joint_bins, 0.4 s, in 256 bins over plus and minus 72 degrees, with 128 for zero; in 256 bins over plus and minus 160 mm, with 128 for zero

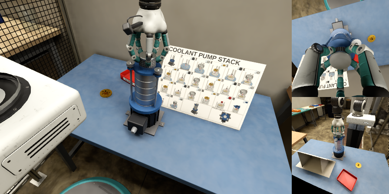R joints 13 11 127 0 42 -43, 460 -88 327, 0 0 -100, 86 51 0, 52, tips 0 -34 146, 33 -11 147, 20 29 146, -20 27 146, -32 -10 146. Torso joints 804. Base. Camera 34 -304 584, 66 33 -68, 48 -88 3

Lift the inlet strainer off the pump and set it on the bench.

128 124 127 128 134 128 61 128 128 128 128 128 128 128 128 128 128 128 128 128 128 128 128 128 128 128
